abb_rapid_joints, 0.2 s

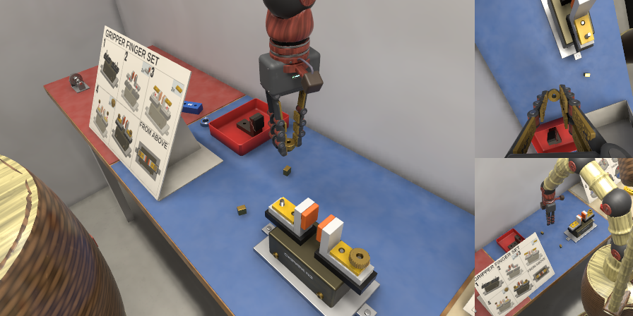R joints 21 25 37 88 0 30 -76, 561 -197 143, 1 0 -100, -82 57 -1, 25. Torso joints 407. Camera 100 -436 554, 58 47 -66, 57 -82 -9
MoveAbsJ [20.6,25.3,36.7,87.6,0.2,29.7,-76.1], vmax, fine, tool0;
g_MoveTo 25.4;
Set_torso [406.8];

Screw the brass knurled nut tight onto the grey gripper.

MoveAbsJ [24.5,19.3,37.8,93.3,0.2,29.3,-86.7], vmax, fine, tool0;
g_MoveTo 13.6;
